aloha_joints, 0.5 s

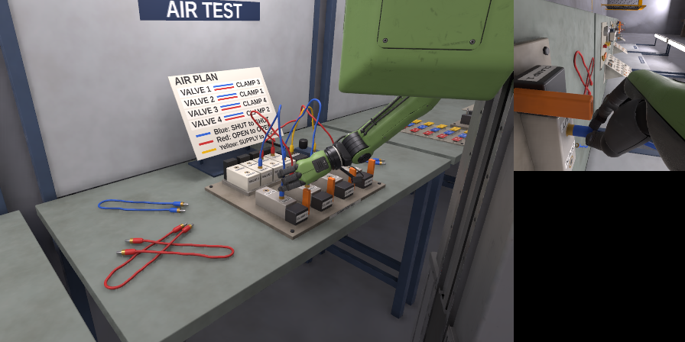R joints -49 48 93 33 -31, 278 -364 948, 82 -17 -54, 28 95 13, 0, tips 19 39 124, 22 57 126, 6 33 91, -11 44 113. Torso joints 903. Base. Camera 99 489 1361, 26 -88 -39, -96 -29 0
[-0.854, 0.836, 1.616, 0.580, -0.545, 0.00, 0.019, 0.039, 0.124, 0.022, 0.057, 0.126, 0.006, 0.033, 0.091, -0.011, 0.044, 0.113, 0.903, 0.000, 0.000, 0.000]

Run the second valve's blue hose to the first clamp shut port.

[-0.854, 0.837, 1.611, 0.579, -0.544, 0.07, 0.026, 0.028, 0.125, 0.027, 0.063, 0.126, 0.006, 0.033, 0.091, -0.011, 0.044, 0.113, 0.903, 0.000, 0.000, 0.000]
